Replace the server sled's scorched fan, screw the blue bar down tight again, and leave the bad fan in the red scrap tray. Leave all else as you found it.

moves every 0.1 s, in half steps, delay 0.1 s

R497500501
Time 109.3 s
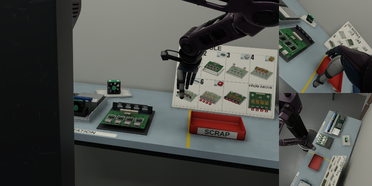C518 R538571476501600501509499600081t513490603i518589604m503589605r489590602l476588586e562497397

B500503499
B500512498
B500524496
B500536494
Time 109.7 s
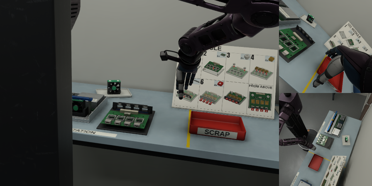C518 R537572476500600501509499600081t513490603i518589604m503589605r489590602l476588586e560497397

B501546492
B501555490
B501562489
B501567489
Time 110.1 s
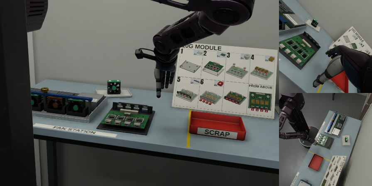C518 R518571476501600501511499599081t513490603i518589604m503589605r489590602l476588586e543497396

B501570488
B501570488
B501567488
B501562489
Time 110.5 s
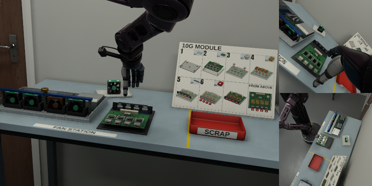C518 R492571476501600501515499599081t513490603i518589604m503589605r489590602l476588586e515497395

B500557490
B500548492
B500538494
B501526496
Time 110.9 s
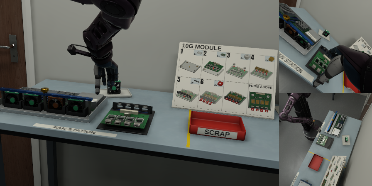C518 R472571477501600501518499598081t513490603i518589604m503589605r489590602l476588586e491497395

B500514498
hold
hold
hold
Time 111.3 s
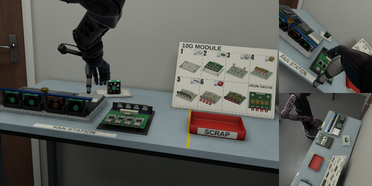C518 R468571477501600501518499598081t513490603i518589604m503589605r489590602l476588586e484497396

hold
hold
hold
hold
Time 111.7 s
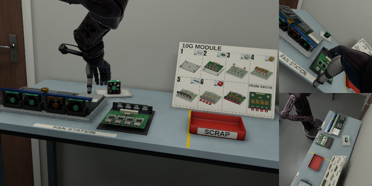C518 R468571477501600501518499598081t513490603i518589604m503589605r489590602l476588586e484497396

hold
hold
Rr500498500
Ri501500500m501500500r500479500l501492504
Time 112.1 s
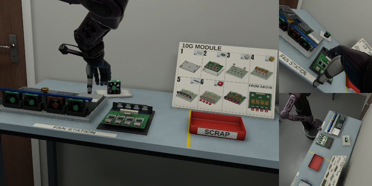C518 R468571477501600501518499598081t513490603i518589604m503589605r489590602l476588586e484497396

Ri502500500r501454487l503466504
Rm502500500r502450465l506447486
Rr502466454l505455465
Rr501489468l503477463
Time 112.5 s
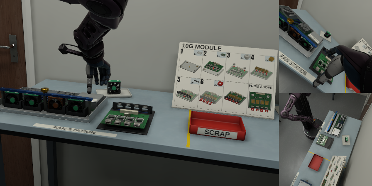C518 R468571477501600501518499598081t513490603i520589604m505589605r491539580l481543584e484497396

Rr501498486l500497477
Rr500500496l500501491
R494498504500502500500t500501500i500499500m500499500
R482490512500508500500l501500498
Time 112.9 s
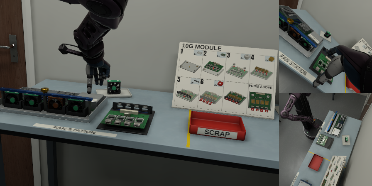C518 R468571477501600501518499598081t513489603i520589604m505589605r492534557l482533552e484497396

R471482522500514500500i500497501
R455472533500522500500t500502501m500497500l500500499e490558519
R445468542500526500500t500503501i500497501m500499500
R444470539500524500500t500505501i500496500m500495500
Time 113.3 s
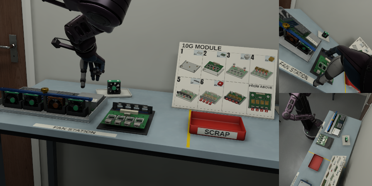C518 R462567482501600501530499595081t513491604i520586605m505587605r492534556l482533550e484502399

R461476529500518500500t500509502i500497501m500497501r500500499
R474484521500512500500t501525502i500489502m500488501r500500498l500500498
R475486518500510500500t500508501i500496500m500496500r500500499l501500500e490526528
R475486518500510500500t500519500i500490501m500490500r500500498l500501498e496512535
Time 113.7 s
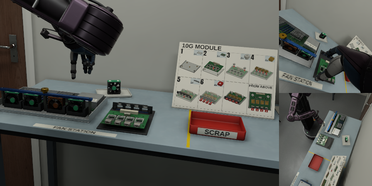C518 R454563487501600501541499591060t513507606i520579607m505580606r492534555l482533549e479518405

R475486518500512500500t499487498i500506498m500504499r500500501l500500501e504496541
R469486522500510500500l500500501e517468557
R472486519500510500500t500487498i500504498m500503499e528432566
R475486518500510500500t500500499i501500500m500497500e529418569
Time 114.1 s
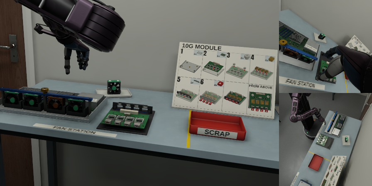C518 R449560491501600501547499588068t512500605i520581605m505581605r492534555l482533550e479518414

R481488514500510500500t500500499i500498500m500498500e523418562
R483490510500508500500e512428557
R481490509499508502500t500498500e504432558
R483488510499508502500e499430558
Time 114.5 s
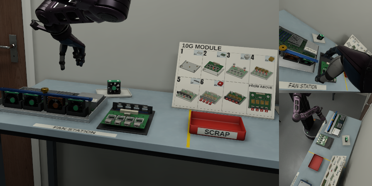C518 R446558494501600501553499584067t512500604i520579605m505579605r492534555l482533550e484502427

R485488511498508499500e495432557
R485488511498508499500e487440555
R484488513498510499500e487446551
R484488513500510500500e484454548
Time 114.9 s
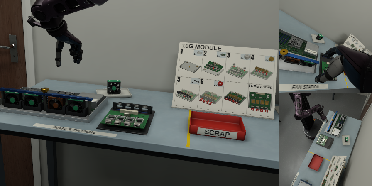C518 R443556496500600501559499581067t512499604i520579605m505579605r492534555l482533550e483490439

R482488512499508497500t500501500i500498500m500499500
R463478526498516499500t500507501i500496501m500497500
R437462545500530500500t501524499i500488500m500488499r500500498l500500498e410394625
R417448562501542498500t500504500i500495500m500495500r500500501l501500500e373374639
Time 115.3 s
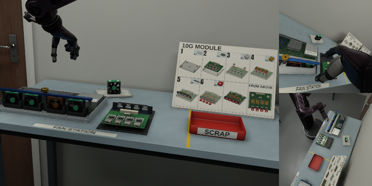C518 R438553500500600500566500575062t513503605i520576606m505577605r492534555l482533550e478481450

R409442570499544497500t500497499i500502499m500499500r500500501e363396613
R415448562498540499500t500494500i500501500m500500501r500500501l500500501e377432578
R429454550500536500500m500499500e395448553
R448468534500528500500t500507500i500496500m500496500e420466533
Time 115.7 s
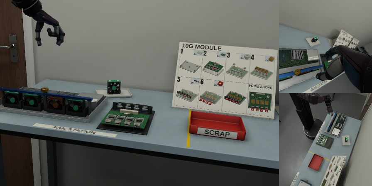C518 R421542513501600500585499553054t513507605i520573605m505572605r492534556l482533550e452460474

R465480522500518500500t501522497i500489499m500490498r500500498l500500498e446478520
R479488513500508500500t500509499i500496500m500495499r500500499l501500500e467484510
R489494506500504500500t500495500i500501500m500502500r500500501e479486504
Rr500500501l500500501e482486501
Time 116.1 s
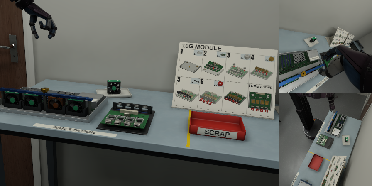C518 R415538517501600500591499542032t513521604i520566605m505565604r492534554l482533549e440455478

R496498498m500504501
R496498498e492490499
hold
hold
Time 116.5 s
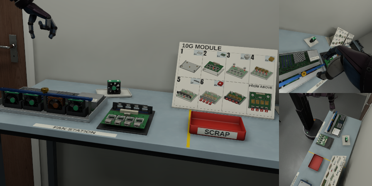C518 R415538518501600500591499542048t513509605i520569605m505570605r492534556l482533550e437453478

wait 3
R497498497
R495498496
hold
hold
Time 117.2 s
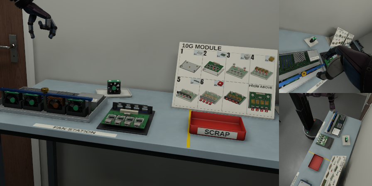C518 R415538517501600500591499542048t513509605i520570605m505570605r492534556l482533550e437452478

hold
R498502499
R498512499e500512500
R496526498e500526500
R496538498e500540500
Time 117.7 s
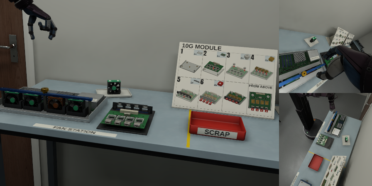C518 R414540517501600500591499542048t513509605i520570605m505570605r492534556l482533550e437453479

R496548498e499548502
R498556499e498552504
R498552499e499550502
R496548498e500548500
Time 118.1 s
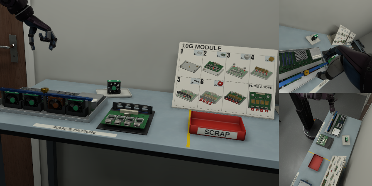C518 R414550517501600500591499542048t513509605i520570605m505570605r492534556l482533550e437462479

R496544498e500546500
R497544497e500546500
R498542499e500544500
R498544499e500546500
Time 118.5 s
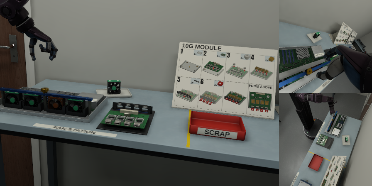C518 R414560517501600500591499542048t513509605i520570605m505570605r492534556l482533550e436472479

R498542499e500544500
R497540497e501542498
R497542497e500544500
R496544498e500546500
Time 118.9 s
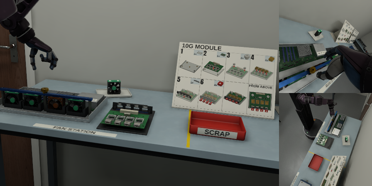C518 R414568517501600500591499542048t513509605i520570605m505570605r492534556l482533550e437481479

R498544499e500546500
R498538499e501542498
R498526499e502532496
R496514498e502518496
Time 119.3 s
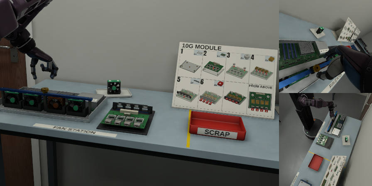C518 R414577517501600500591499542048t513509605i520570605m505570605r492534556l482533550e437490479

hold
hold
hold
hold
R499516497t500502500i500498500m500498500e487500505
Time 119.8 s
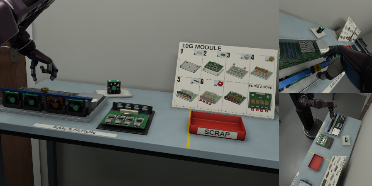C518 R414578517501600500591499542048t513509605i520570605m505570605r492534556l482533550e437492478

R500530496t500508500i500497500m500497500e478504510
R500536496t500503500m500497500e480508511
R499530497t501515498i500493500m500493499r500500499l501500499
R499524497t500498500i500499500m500499500r500499500l501500500
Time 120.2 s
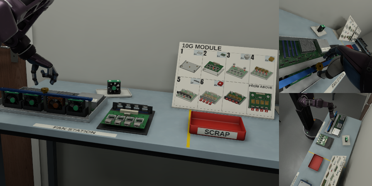C518 R415583517501600500591499542041t513514605i520567605m505568605r492534556l482533550e434493480

R499518497r500500501
R498516499r500500501
R498514499
R496510498
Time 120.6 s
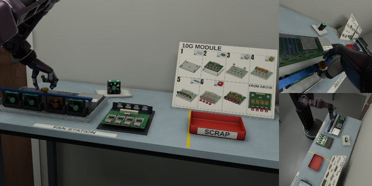C518 R415587517501600500591499542040t513513605i520566605m505566605r492534556l483533550e433496481

hold
hold
Rt500507500i500494500m500494500
Rt500513500i500488500m500488500
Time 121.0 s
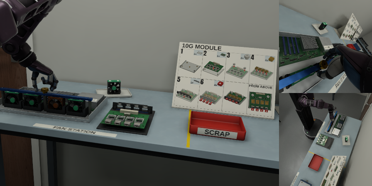C518 R415588517501600500591499542041t513512605i520566605m505566605r492534556l483533550e433497482

Ri500488500m500488500
Rt500507499i500497500m500497499r500500499
Rt502520493i499491497m499491496r500500498l500500498
Rt504535482i498483493m499483491r500500497
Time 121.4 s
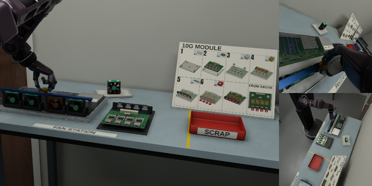C518 R415588517501600500591499542022t513522605i520557606m505558605r492534556l483533550e433497482

Rt506542474i497477490m499478489
Rm499478489r500500498l501500498
Rt506541474i496476490m499476488r500500498
Rr500500498l501500498
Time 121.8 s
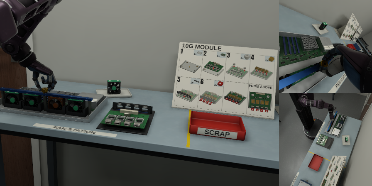C518 R415589517501600500591499542018t514526604i520555605m508557604r492533553l483533547e433497482

Rt505539477i496479492m496477490r500500498l500500498
Rt504534482i493487494m496482492r500500498l500500498
Rt505527488i493492497m499485494r500500498l500500498
R502498494500494500500t502517493i495496498m504489496r500500498
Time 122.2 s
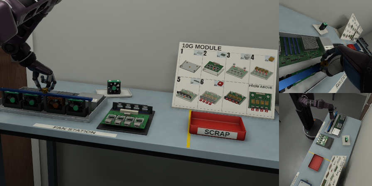C518 R414589517501600500591499542015t513527604i522551604m501557605r492533550l483533545e433497482

R502498494500456500500t501510497i497497500m503492498r500500498l500501498
R502500494500412500500i497496499r500501498l500501499e575508471
R500500496500388500500t499515495i497493498m501489496e622538454
R502500496500390500500t499520493i497491497m501487495l500501500e634558442
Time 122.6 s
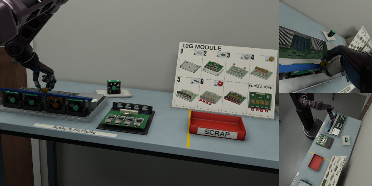C518 R414588517501600500567499574018t515525604i521554605m504557606r492534548l482534543e439496479

R502500496502426501500t499524490i497489496m501485493r499501500
R501498498t500530486i497486495m500483492
Rt499531485l500501499
Rt499532484i498485494r500501499e506504496
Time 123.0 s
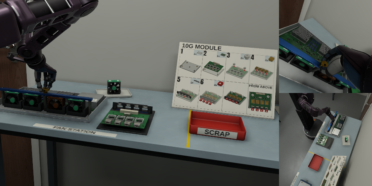C518 R414588517500600501531499595017t516525604i520554605m505556605r491535548l482534543e456504472

Rt499531485
R503498499501500498500t499529486i498487495r500501499
Rt498527488i497489496m501484493
Rt497526489i498490497m501486494r500501500
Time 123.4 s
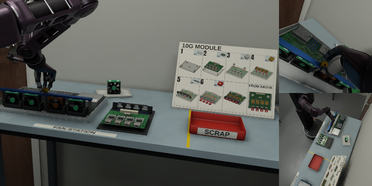C518 R413588517501600501531499595016t515526604i520552604m504556605r492536547l482535542e457504471

R501500498500476500500t497523490i498492497m501487494e530516480
R501500498498432499500t496522491m501488495e570540449
R503500499500398500500t496520492i498493497m501489495e584552429
R503500499500388500500i498493498m501487495e566536437
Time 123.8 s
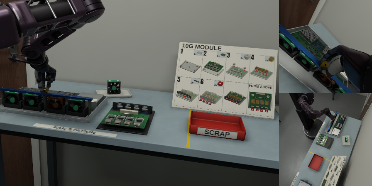C518 R413588517501600500502500600017t513525604i520552604m504557605r492536547l482535542e463508468

R502500501502400501500t498524490i498492497m501485493
R501500503502428501500t499527488i497489496m500483493
R500500504502452501500t500528488
R498500504500462500500t501529487i498489496
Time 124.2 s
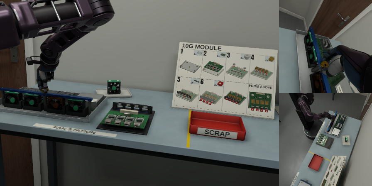C518 R413588516500600501444499583018t512525604i520553604m505557605r492536547l482535542e470509460

R500498504500466500500e471458516
R501498507503468499500t502530486i499488496
R499500506503466499500
R497500507501456498500
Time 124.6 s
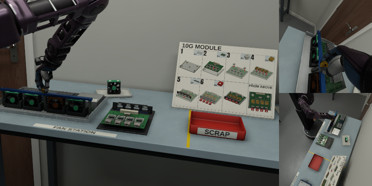C518 R413588516500600501427499568017t513524604i521552604m505556605r492536547l482535542e465502462

R497500507500438500500t500529487i497491496m500485493e536606483
R499500506500422500500t500527488i497492497m500486494
R499498506499406502500t499526490i498493498m500488495
R496498505499392502500t499525490
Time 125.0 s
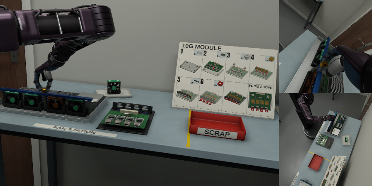C518 R413588515500600501404500530018t513524604i520553604m505556605r492536547l482535542e471519460

R495500507501384503500t499526489i498491497m500487494e444532561
R493500506501382503500t499525490m500488495e427506569
R491498505500408500500t499512497i499496499m500494498e434490559
R490498504500454500500t500499500i501500500m499500500e462484534
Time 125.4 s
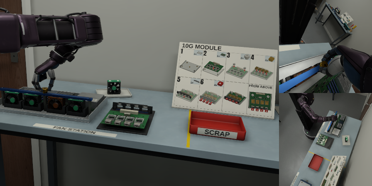C518 R414588515499600500412499453018t513524604i520553604m506556605r492536547l482535542e461526471

R490500502500516500500t499498500i500502500m499503500e508488497
R493500501502572501500t498497499i500504500m499505500
R496500500500606500500t497492499i500510500m500509500r500499502l500499502
R499498497500616500500t497492499i500512500m500506500r500498503e558464440
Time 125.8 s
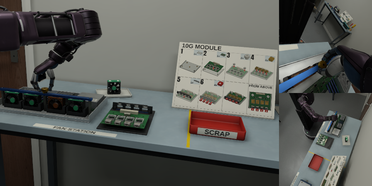C518 R413588516499600501404500473027t514519604i520556605m505559605r492536547l482535542e461523471

R499498497502612501500t498494500i500507500r500498505l501498505
R496498498502604501500t499499500r500499503l500499503e518430468
R494500498501590503500
R496498498501566503500r500500502l500500501
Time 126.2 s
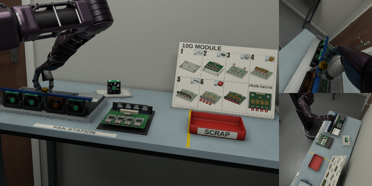C518 R413589517500600501412500547040t512513604i520565605m505564605r492534552l482533547e469514462

R499496497500544500500l500500501e469436511
R501498498500532500500e488472503
R499500497499530502500r500500502l500500501
R496500498499530502500l500500501
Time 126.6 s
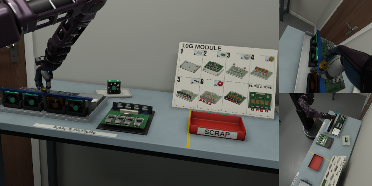C518 R413588517500600501430499572039t512513604i520565605m505564605r492534553l482533548e464501463

R497498501500532500500r500500502l501500501
R497498501501532498500l501500501
R497498501501540498500
R498500499500570500500l500500501e516566494
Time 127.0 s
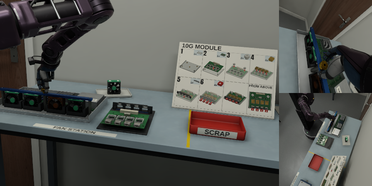C518 R413588517500600501447499585039t512513604i520565605m505564605r492534555l482533549e469508460

R498500499500600500500
R500498500502616501500e475538537
R497498501503620499500e441506566
R496500500501618498500e416470579
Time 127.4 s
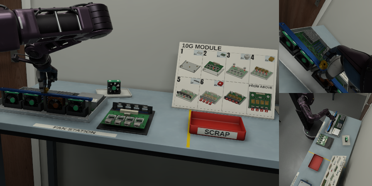C518 R414588517500600501514499599039t512513604i520565605m505564605r492534555l482533550e469518463

R494500498498616499500e389434581
R498500499499618497500e373418574
R501496498499606497500t500508500i500492500m500492500e381430554
R499496497499564497500t500511500i500489500m500489500e423454528
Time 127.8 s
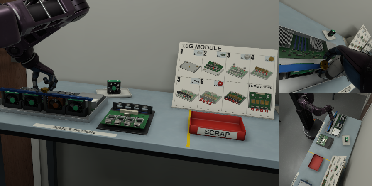C518 R414589517500600501581499558038t512514604i520565605m505564605r492534555l482533550e449508478

R499498497t500511500i500489500e461472510
Rt501504500i499500500m500499499e481482503
R499498497500498500500t502512496i499497498m500495497r500500498l500500498e487484501
R497498497501496498500t503525490i498491497m499490495e487484501
